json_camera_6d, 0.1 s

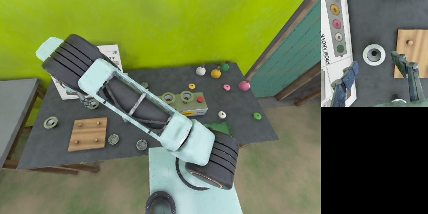R -406 -50 743, 1 50 87, 37 80 -47, 88. Base. Head -4 60. Camera 1530, 0 -50 -87
{"arm": {"position": [-0.406, -0.050, 0.743], "rotation": [0.931, -0.321, 0.175, 0.366, 0.804, -0.468], "gripper": 0.088}, "base": [0.000, 0.000, 0.000], "head": [-0.078, 1.050]}

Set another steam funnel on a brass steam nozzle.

{"arm": {"position": [-0.406, -0.044, 0.756], "rotation": [0.931, -0.317, 0.183, 0.366, 0.808, -0.461], "gripper": 0.088}, "base": [0.000, 0.000, 0.000], "head": [-0.078, 1.050]}
